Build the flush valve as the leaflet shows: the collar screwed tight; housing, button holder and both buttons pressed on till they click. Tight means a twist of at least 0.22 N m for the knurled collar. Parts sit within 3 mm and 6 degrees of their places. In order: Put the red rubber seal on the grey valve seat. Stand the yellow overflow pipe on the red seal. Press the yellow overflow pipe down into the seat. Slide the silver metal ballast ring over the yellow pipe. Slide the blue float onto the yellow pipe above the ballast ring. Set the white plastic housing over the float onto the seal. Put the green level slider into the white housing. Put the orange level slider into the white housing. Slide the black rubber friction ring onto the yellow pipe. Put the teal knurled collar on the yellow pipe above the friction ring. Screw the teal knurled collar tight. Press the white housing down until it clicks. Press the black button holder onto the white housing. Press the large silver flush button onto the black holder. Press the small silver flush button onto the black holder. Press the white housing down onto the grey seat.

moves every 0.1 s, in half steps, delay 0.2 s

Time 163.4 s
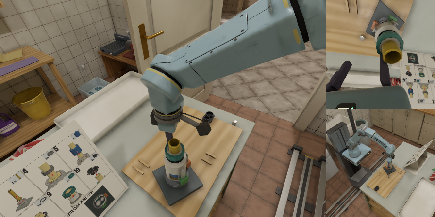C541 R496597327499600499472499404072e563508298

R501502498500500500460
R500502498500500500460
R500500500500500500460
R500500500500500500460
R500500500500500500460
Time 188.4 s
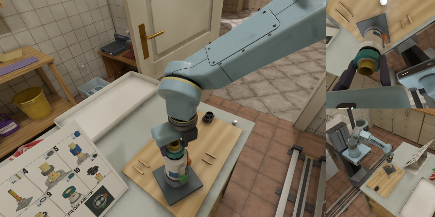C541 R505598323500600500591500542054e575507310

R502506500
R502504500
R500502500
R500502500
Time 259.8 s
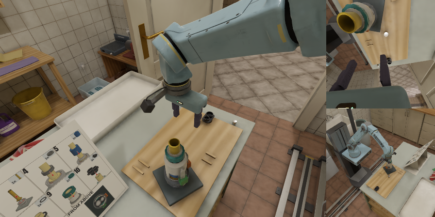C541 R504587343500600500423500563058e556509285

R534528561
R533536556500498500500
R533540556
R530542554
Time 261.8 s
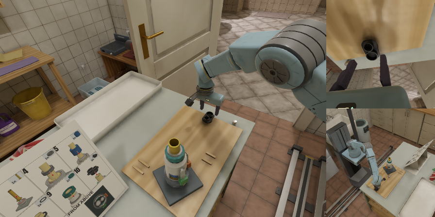C541 R532633394500600499420501559058e556539329

hold
R500500500
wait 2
R500506500
R500516500
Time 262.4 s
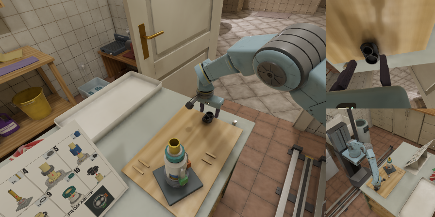C541 R532635394500600500420500560058e556540330

R500526498
R501530498
R501530498502500500500
R504524499
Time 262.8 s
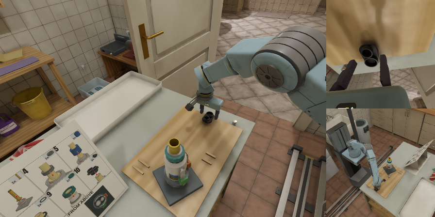C541 R532639394500600500420500560058e555542330

R503518497
R505512497
hold
hold
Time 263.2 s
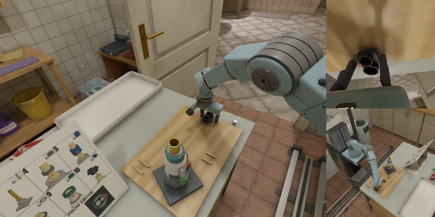C541 R533644393500600500420500560058e555544331

hold
R500500500500502500460
R500500500500502500460
R500500500500500500460
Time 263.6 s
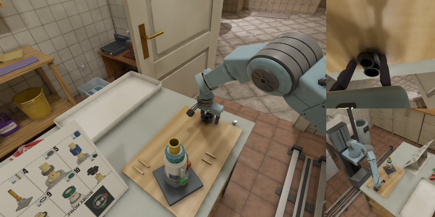C541 R533645393500600500420500560058e555544331

R500500500500500500460
R500500500500500500490
R500500500500500500490
R500500500500500500490
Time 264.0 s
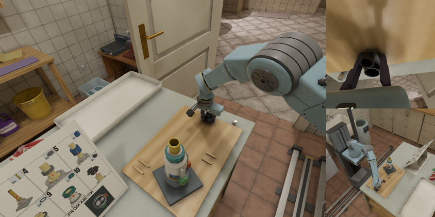C541 R533645393500600500420500560041e555544331

R502500500
hold
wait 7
R500488500
R500472500500498500500
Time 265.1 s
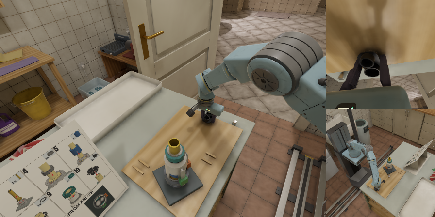C541 R534645393500600500420500560041e555544331

R500460498500494500500
R501458496500490500500
R499458488500480500500
R498462482498468500500
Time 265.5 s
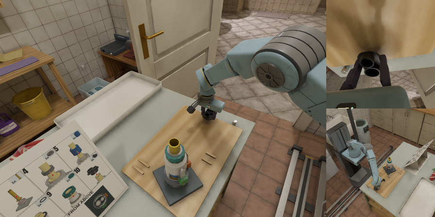C541 R533638393500600501418500558041e556541330

R495466481498464500500
R497468480500464500500
R497466478500464500500
R498466476500464500500
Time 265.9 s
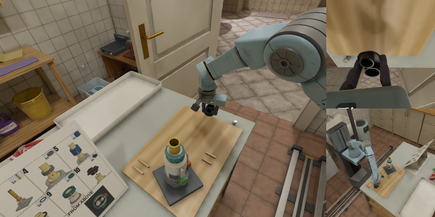C541 R533630389500600500407500537041e558534327

R496468476500464500500
R494468477500464500500
R493466479498464500500
R493464479498464499500
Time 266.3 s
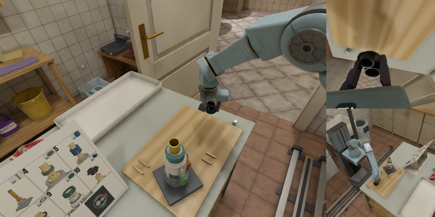C541 R532623384500600500401500510041e562527324

R493466479500464500500
R494468477500464500500
R498464476500464500500
R496464474500464500500
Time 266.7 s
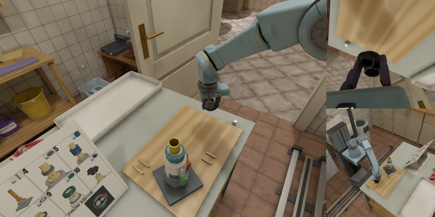C541 R530615379500600500402500482041e565521320

R491464471500464500500
R487470466500464500500
R482472463498464500500
R480470462500464500500
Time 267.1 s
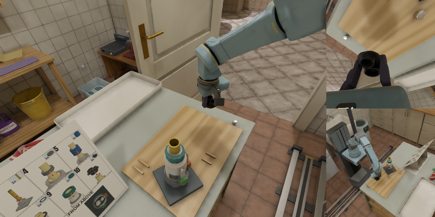C541 R529608373500600500410500456041e569515316

R480470462500464500500
R478470460500464500500
R478472460500464500500
R479474458500464500500
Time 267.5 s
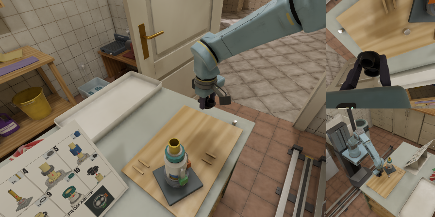C541 R525601364500600499426499433041e571510312

R481474457500464500500
R481472459500464500500
R479472458498464500500
R480472455498464500500
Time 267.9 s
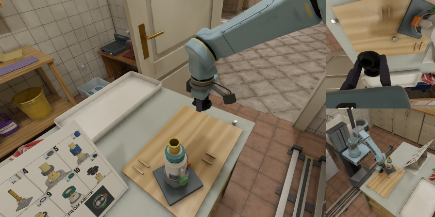C541 R520595355500600500447500415041e572506307

R483474457500464500500
R483472459500464500500
R481472457500464500500
R481472457500464500500
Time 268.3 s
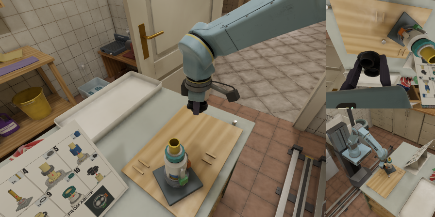C541 R516589346500600499473499404041e574503302

R481474457500464500500
R479474458500464502500
R477482456500464502500
R475490451500464500500
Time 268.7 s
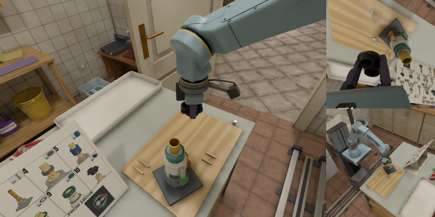C541 R512583336500600499500499400041e576500298

R475500451500464500500
R475504449499464502500
R477504448499466502500
R477504452500468502500
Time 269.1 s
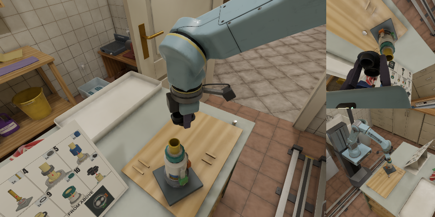C541 R507582326499600500528500404041e576499295

R483512465500478502500
R491524480500488500500
R496528491
R498522499
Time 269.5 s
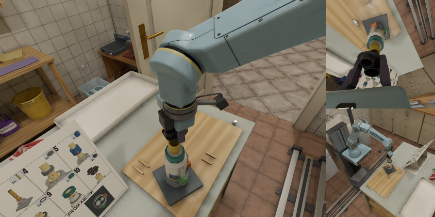C541 R503584317498600499546500411041e574499293

R500510502500500502500
R500504502
R500500500
hold
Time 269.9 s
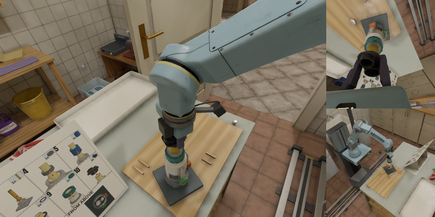C541 R502588316498600499547500412041e573500294

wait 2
R498502499
R494504500
R494506501
hold
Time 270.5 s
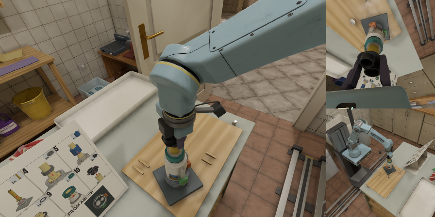C541 R502588316498600499547500412041e572500294

R500502502
hold
hold
hold
hold
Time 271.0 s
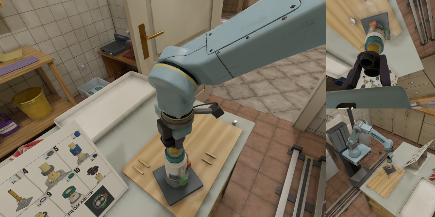C541 R501589316498600499547500412041e572501294

R500500498500502498500
R499502496
R500504498501500498500
R502504500
hold
R502502500
